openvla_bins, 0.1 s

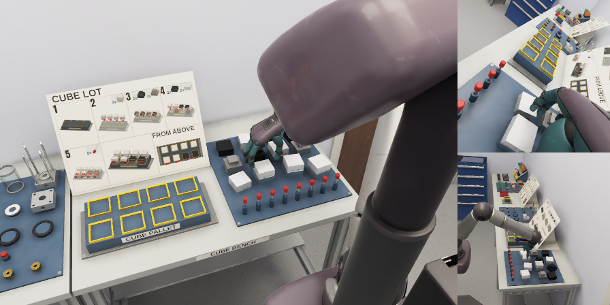R 104 20 1072, 2 76 65, -95 22 -22, 65, tips 15 7 124, 24 87 125, 6 87 125, -10 40 66, -21 39 60. Base. Camera 1602, -2 -76 -65

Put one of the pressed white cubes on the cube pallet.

128 133 133 128 128 128 172 128 128 128 128 128 128 128 128 128 128 128 128 128 128 128 128 128 128
